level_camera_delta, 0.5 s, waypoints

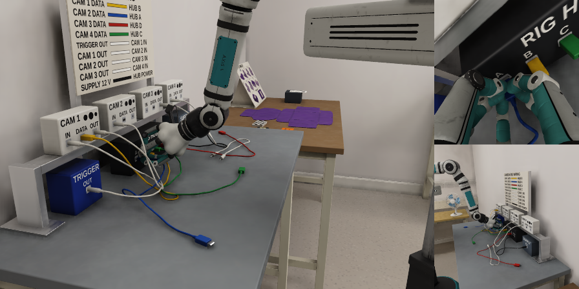R -210 343 1036, -80 54 25, 51 84 -16, 13, tips 0 -10 141, 11 -3 141, 14 9 143, -14 9 143, -10 -3 141. Base. Camera 401, 0 29 96, 100 0 0

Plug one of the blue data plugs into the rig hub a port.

R493500502500500500487t500502499i494501497m488495495r512495494l506502497
